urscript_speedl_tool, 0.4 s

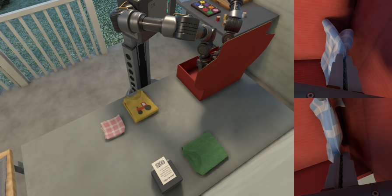R 343 848 748, 19 94 -27, 48 -33 -82, 3. L 432 849 799, -13 89 -44, 48 -33 -81, 3. Base. Camera 1777, -4 82 58, 100 5 0

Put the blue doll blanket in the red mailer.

speedl(in_tool([0.001, -0.024, 0.009, 0.05, 0.00, 0.00]), a=5) # right
rq_move(255) # right
speedl(in_tool([0.003, -0.024, 0.008, 0.05, 0.00, -0.02]), a=5) # left
rq_move(255) # left
set_base([0.000, 0.000, 0.000])
